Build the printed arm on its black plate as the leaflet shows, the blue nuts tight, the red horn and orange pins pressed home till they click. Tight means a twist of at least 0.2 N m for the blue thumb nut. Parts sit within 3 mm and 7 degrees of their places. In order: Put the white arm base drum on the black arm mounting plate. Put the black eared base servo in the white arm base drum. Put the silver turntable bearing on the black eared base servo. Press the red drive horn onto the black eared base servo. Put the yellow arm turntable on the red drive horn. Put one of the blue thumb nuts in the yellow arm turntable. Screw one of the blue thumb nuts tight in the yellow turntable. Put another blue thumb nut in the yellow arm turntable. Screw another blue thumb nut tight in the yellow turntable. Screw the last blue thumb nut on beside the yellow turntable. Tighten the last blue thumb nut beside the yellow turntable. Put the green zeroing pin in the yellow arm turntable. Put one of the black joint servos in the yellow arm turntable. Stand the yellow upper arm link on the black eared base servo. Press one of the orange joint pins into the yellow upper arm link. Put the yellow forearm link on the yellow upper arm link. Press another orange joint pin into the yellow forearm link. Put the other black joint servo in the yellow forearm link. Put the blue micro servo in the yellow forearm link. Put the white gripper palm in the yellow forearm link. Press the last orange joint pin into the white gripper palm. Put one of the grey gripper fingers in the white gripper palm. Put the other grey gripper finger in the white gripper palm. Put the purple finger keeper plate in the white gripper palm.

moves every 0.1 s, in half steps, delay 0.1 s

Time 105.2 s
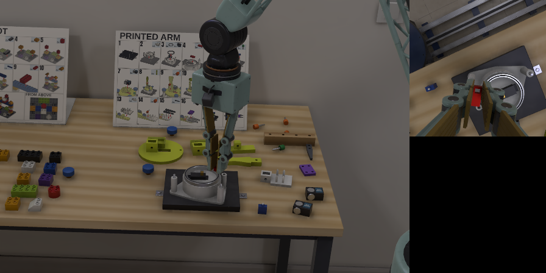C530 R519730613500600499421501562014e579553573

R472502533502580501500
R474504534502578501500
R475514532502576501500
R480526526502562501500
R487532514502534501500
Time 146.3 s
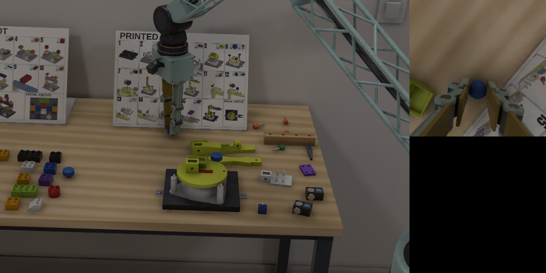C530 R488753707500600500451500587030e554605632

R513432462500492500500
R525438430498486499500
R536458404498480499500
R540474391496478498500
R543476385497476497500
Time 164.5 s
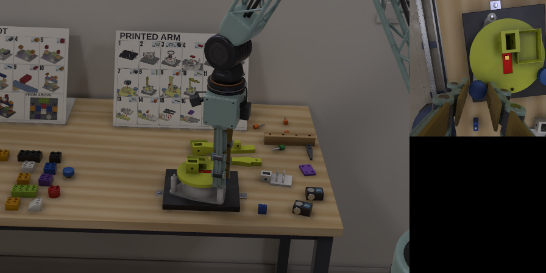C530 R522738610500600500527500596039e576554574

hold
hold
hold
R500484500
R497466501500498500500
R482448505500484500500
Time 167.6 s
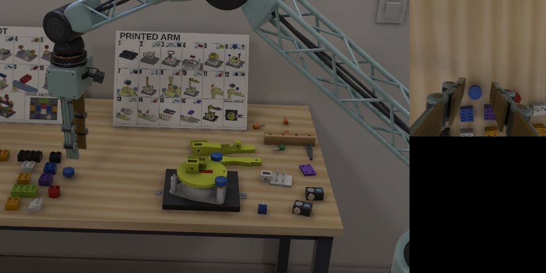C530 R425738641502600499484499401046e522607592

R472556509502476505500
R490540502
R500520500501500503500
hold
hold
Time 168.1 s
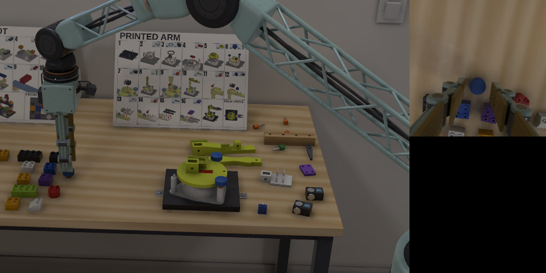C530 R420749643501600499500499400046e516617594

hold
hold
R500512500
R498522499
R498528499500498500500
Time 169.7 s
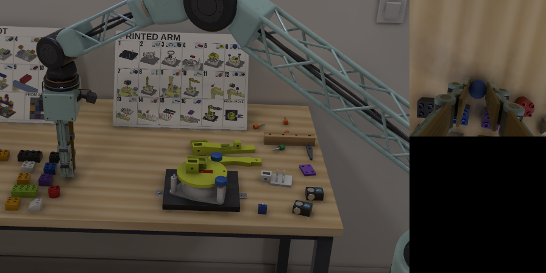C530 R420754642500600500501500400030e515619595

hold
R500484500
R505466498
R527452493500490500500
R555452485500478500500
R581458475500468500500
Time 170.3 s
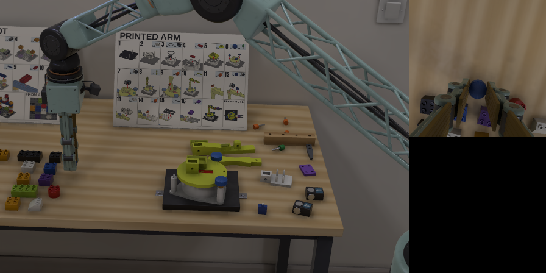C530 R423747641500600500506500400030e518614594

R600464468499460497500
R607470467499458497500
R609470468498458495500
R611470468496456494500
R609470468497456492500
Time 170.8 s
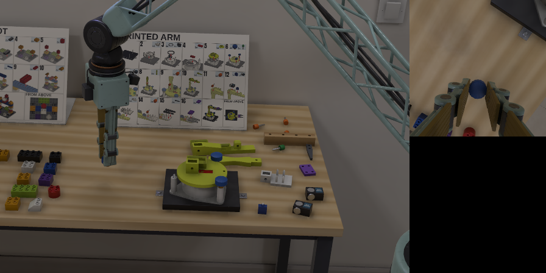C530 R451738632497600501543502410030e536587587

R608472469499458493500
R607472467499458493500
R607472467498458495500
R604474468498458495500
R588488476498464495500
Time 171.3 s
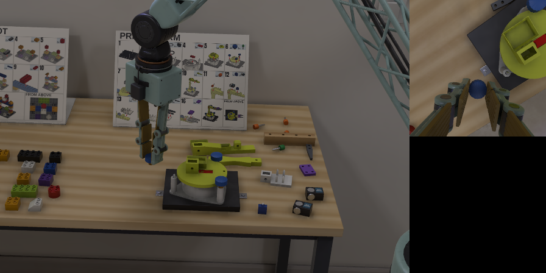C530 R480730623497600501576503435030e556568580

R565504483496474494500
R535524490497486492500
R513530495
R500522500
R499506502
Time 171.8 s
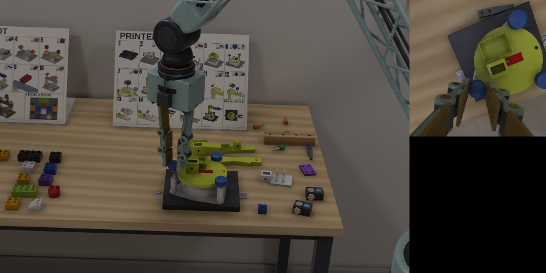C530 R492734619500600500585500448030e563563578

hold
hold
R500502500
R500504500
R500506500
R500508500
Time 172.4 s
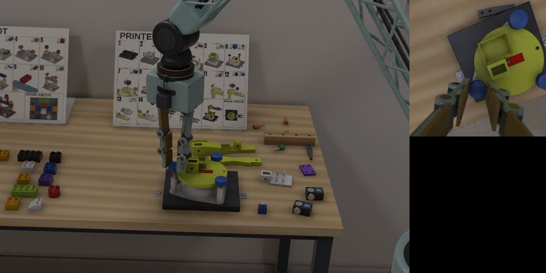C530 R492734620500600500585500448030e562564579

R500508500
R500508500
R500508500
R500506500
R498504499
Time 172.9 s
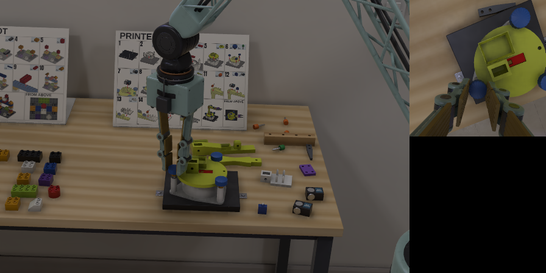C530 R492737620500600500585500448030e561565579

R498502499501506498500
R498502499502534501500
R500502500500564500500
R499502502500576500500
R500502500500574500500
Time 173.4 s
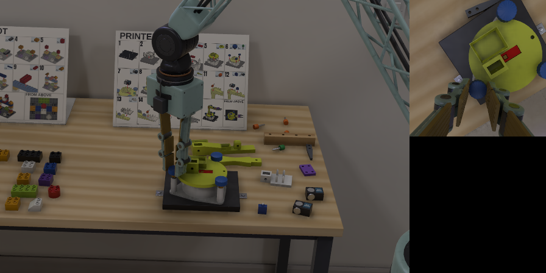C530 R492737620501600500569500428030e560565579

R498502499499546502500
hold
R498502499500502500500
hold
hold
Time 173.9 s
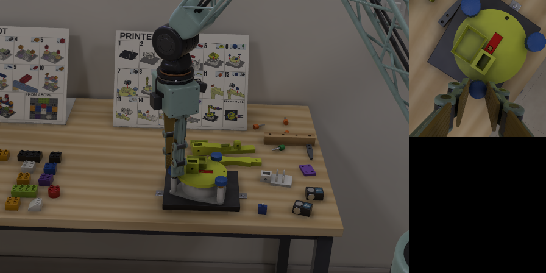C530 R492737620501600500540500408030e560565579

R498502499500500500510
R498502499500500500504
hold
hold
R504500502
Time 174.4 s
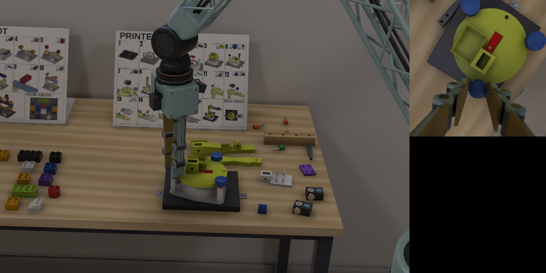C530 R492737619501600500540500408034e560565579

R520500505
R532500508501500503500
R521500512
R503500512
R481500503
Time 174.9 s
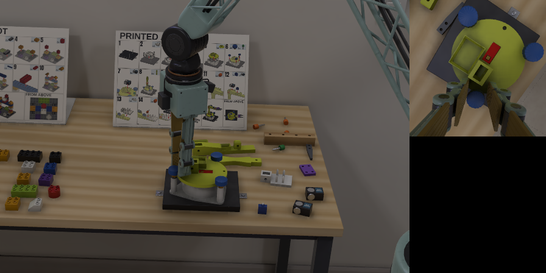C530 R497737621499600501540501408034e563563580

R467500490
R457500483
R461500485
R476500485
R499502488
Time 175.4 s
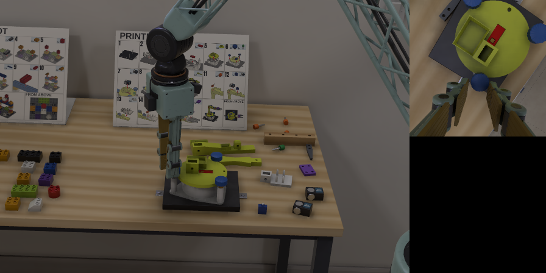C530 R488737618501600500540500408034e558566579

R521500498
R533500510
R542500514
R539500515
R522500514
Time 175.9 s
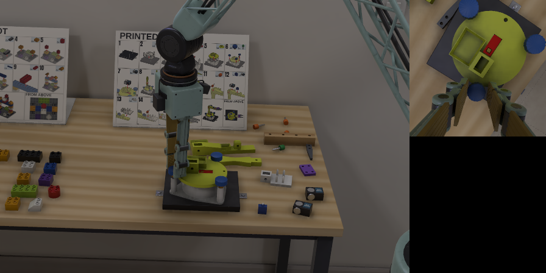C530 R495737620499600501540501408035e561564579

R503500512
R482500501
R467500490
R457502483
R462500483
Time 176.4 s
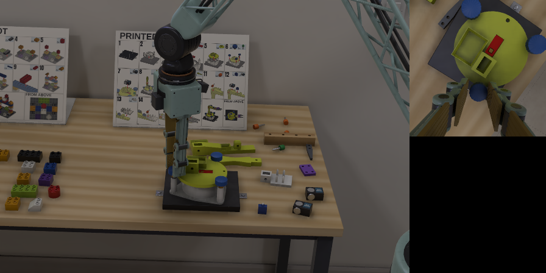C530 R492737620501600500540500408034e561565580

R476500485
R499500488
R521500498
R533500510
R541500516
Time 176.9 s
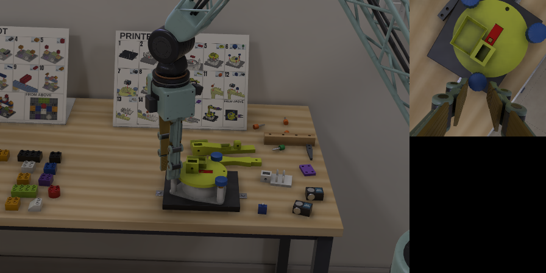C530 R490738618499600501540501408035e559565578

R539500515
R522500514
R503500512
R481500503
R466500489
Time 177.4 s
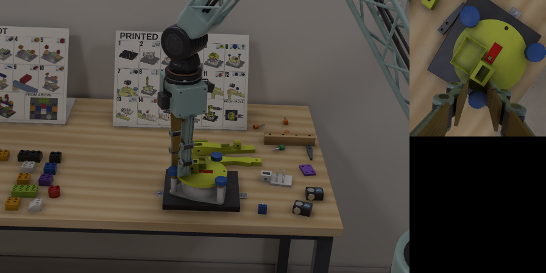C530 R496738622499600500540500408034e563564581

R457500483
R461500485
R479500484
R497500488
R520500500
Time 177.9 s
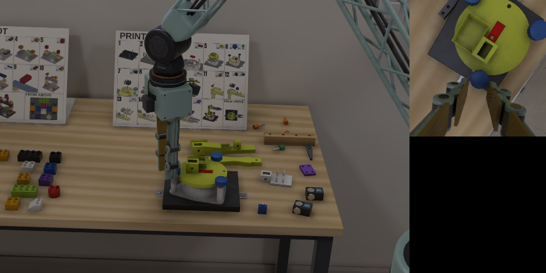C530 R488738617501600501540500408034e558566578

R533500510
R542500514
R539500515
R524500515
R503500512
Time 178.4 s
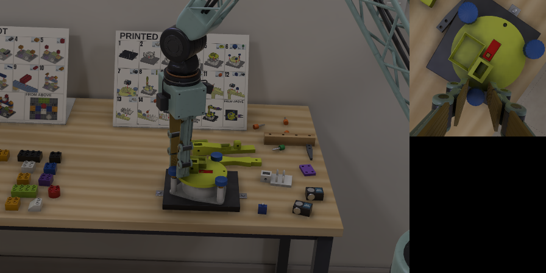C530 R496738621499600501540501408034e562564580

R481500503
R466500489
R457500483
R461500485
R476500485
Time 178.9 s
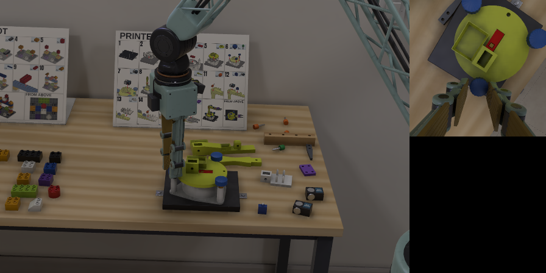C530 R490738619501600500540500408034e559566580

R499502488
R521500498
R533500510
R541500516
R541500516
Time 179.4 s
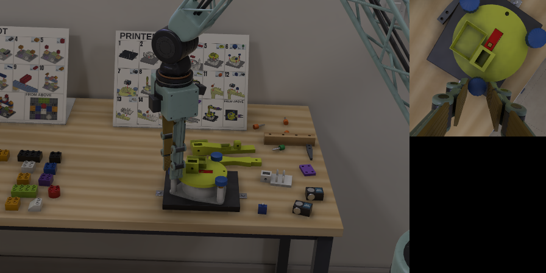C530 R493738619499600501540501408034e560565579

R522498514
R501500512
R482500501
R467502490
R459500484
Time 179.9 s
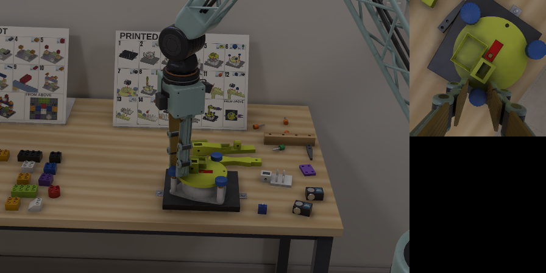C530 R494738621500600500540500408034e562564581

R461500485
R476500485
R497500488
R517500501
R528500515
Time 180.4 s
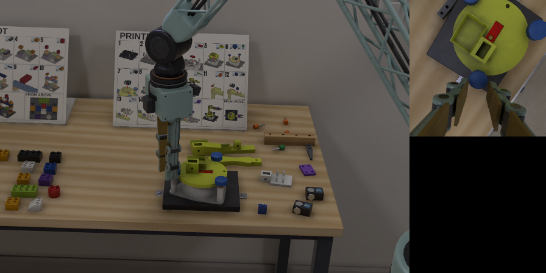C530 R489738617500600501540501408034e558566578

R522500514
hold
R500500500
hold
R502500501
R518500504
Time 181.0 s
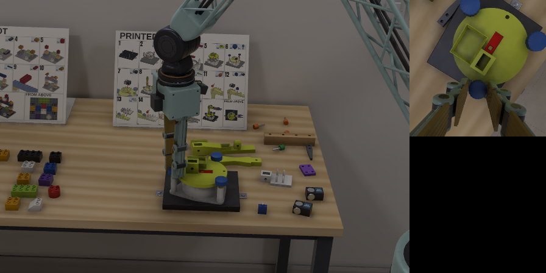C530 R492738620500600500540501408034e560565580

R532500508
R521498512
R501500512
R481500503
R467502490
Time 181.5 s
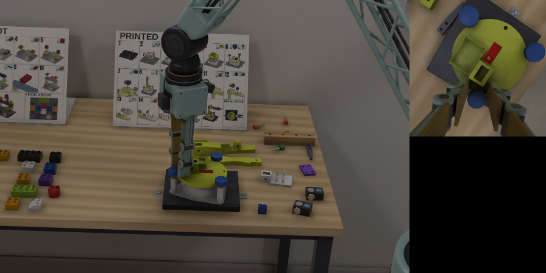C530 R496738622499600501540501408034e563564581

R457500483
R461500485
R476500485
R497502488
R521502498
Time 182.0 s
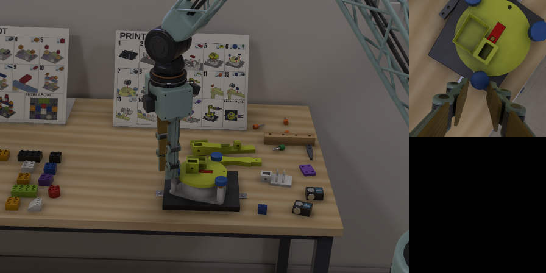C530 R488738618501600500540500408034e557566579

R533500510
R541500516
R539500515
R524500515
R503500512
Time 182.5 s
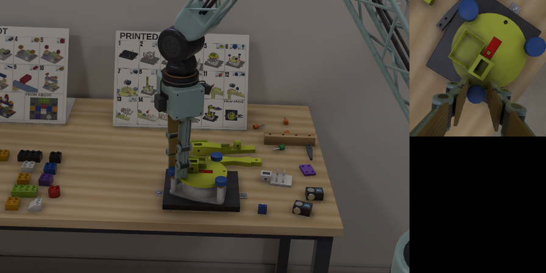C530 R496738620499600501540501408034e562564580

R481500503
R466500487
R457500483
R461502485
R478500486
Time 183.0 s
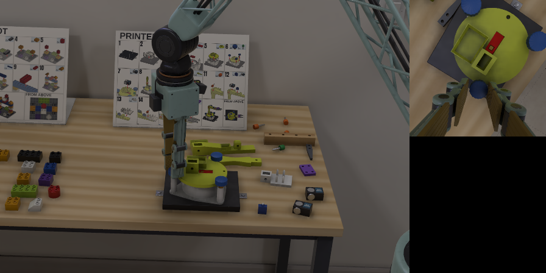C530 R491738619501600500540500408034e559566580

R499500488
R521500498
R533500510
R541500516
R539500515
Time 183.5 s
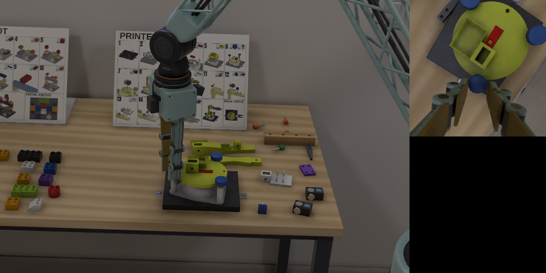C530 R491738619500600501540501408035e560565579

R522500514
R503500512
R482502501
R467502490
R458500486
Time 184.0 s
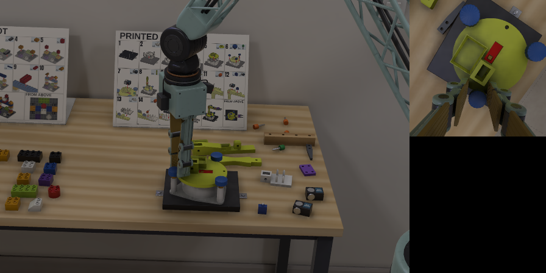C530 R495738621500600500540500408034e562565581

R461500485
R477500483
R497502488
R520500500
R533500510
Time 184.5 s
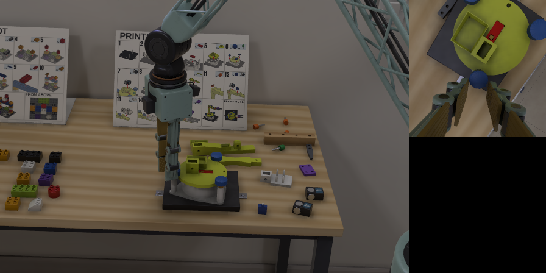C530 R488738617500600501540501408034e557566578

R542500514
R539500515
R524500515
R505500513
R482500501
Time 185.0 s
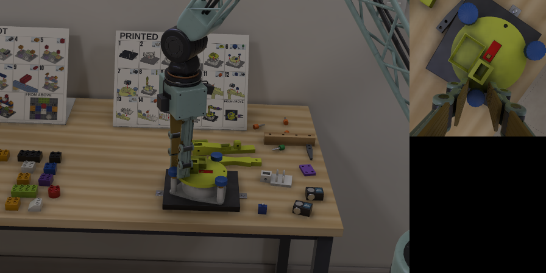C530 R496738621499600501540501408034e563564580

R468502488
R456500485
R461502485
R474500484
R495500487
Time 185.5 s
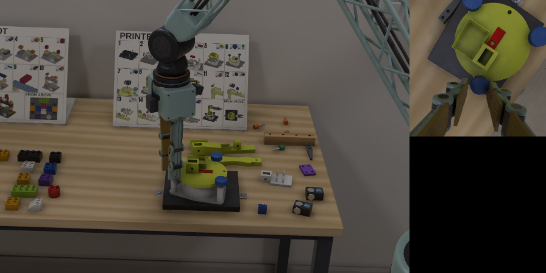C530 R489738619500600500540500408034e558566579

R519500502
R528500515
R522500514
hold
hold
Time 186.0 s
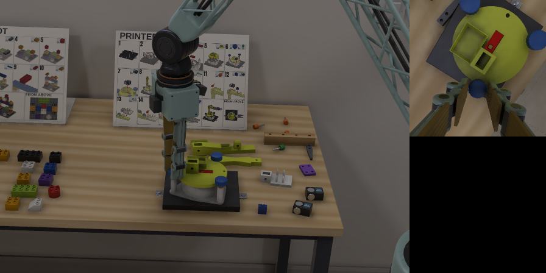C530 R492739619500600500540500408034e560565580

R500500500501500498483
hold
hold
hold
hold
